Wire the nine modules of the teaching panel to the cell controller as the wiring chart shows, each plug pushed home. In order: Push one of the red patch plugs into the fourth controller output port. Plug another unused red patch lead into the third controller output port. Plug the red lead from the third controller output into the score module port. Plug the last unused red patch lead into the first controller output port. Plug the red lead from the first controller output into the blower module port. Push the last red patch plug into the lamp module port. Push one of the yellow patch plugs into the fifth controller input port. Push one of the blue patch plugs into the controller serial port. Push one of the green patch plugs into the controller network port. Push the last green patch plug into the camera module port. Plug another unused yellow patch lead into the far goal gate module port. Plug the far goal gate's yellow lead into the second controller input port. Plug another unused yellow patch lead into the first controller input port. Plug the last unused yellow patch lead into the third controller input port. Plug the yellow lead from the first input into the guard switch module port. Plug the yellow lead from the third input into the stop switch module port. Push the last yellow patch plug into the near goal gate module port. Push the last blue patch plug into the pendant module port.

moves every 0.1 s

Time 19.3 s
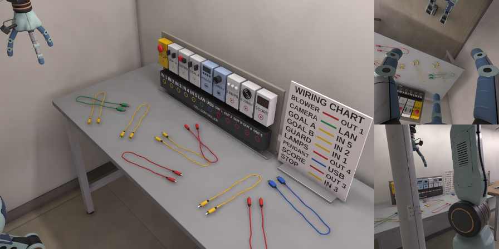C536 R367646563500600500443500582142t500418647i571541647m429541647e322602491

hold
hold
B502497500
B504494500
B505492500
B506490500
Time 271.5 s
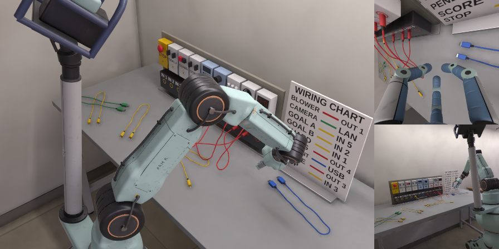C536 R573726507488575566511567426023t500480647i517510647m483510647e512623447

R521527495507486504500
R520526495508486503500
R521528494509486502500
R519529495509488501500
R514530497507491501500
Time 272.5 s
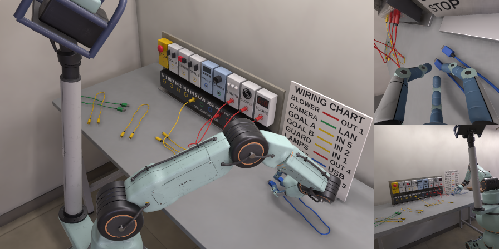C536 R585749505464562570528579445023t500480647i517510647m483510647e540657448

R500500500500500500500
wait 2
R496502508500499500500t500501500i500499500m501500500
R493505516500497500500
R493507515
R495509509
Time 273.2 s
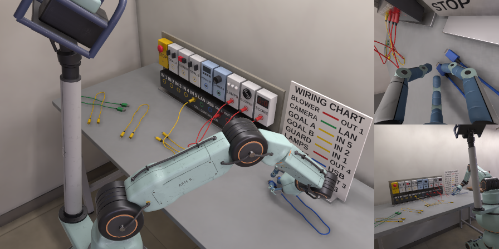C536 R582751509462562569529579446022t500481647i517509647m484510647e540658450

R497509503
R499509500
R500509500
R500507500
R500505500
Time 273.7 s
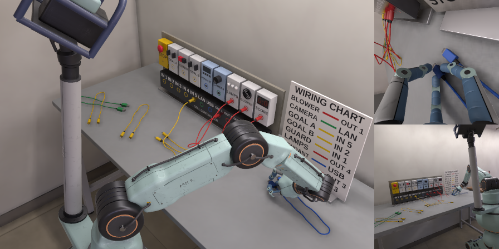C536 R582755510462561569529579446020t500481647i516507646m484507646e540661451

R499504501i500503501
Ri500504501m499504501
Ri500505501m499505501
Ri500506502m499506502
Ri500507502m499507502
hold
Rt500502499i498503500m501503500
Rt500505498i494500498m506500498
Rt500508497i490497496m510497496
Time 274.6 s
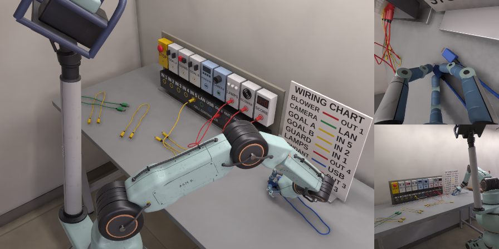C536 R582755510463562569529579446016t500484646i515506645m485506645e540661451

Rt500508497i490497496m510497496
Ri490498496
Rt500502499
hold
hold
R499494501
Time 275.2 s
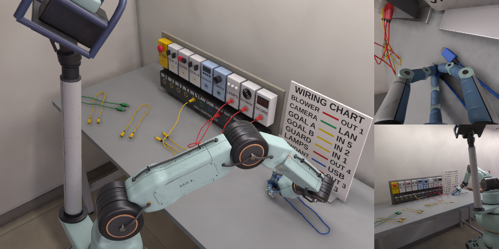C536 R582755510462562569529579446010t500490643i514504645m486504645e541661451

R498487501500501500500
R495477501499502501500i491499496
R491470501498504502500
R482469503496508502500
R473470505493511502500
